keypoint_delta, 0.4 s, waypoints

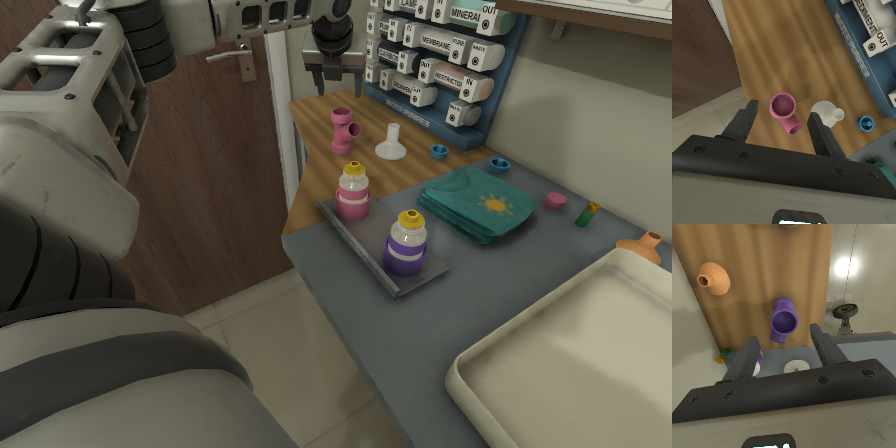R 705 243 -226, -1 100 0, -78 -1 -63, 68. L 7 240 674, 9 85 52, 99 0 -16, 68. Base. Head 42 43. Camera 395, 0 68 73, 100 0 0

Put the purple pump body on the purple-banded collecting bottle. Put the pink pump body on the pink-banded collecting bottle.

R499504501503498500503500500 L501503502 B500500500 E500500
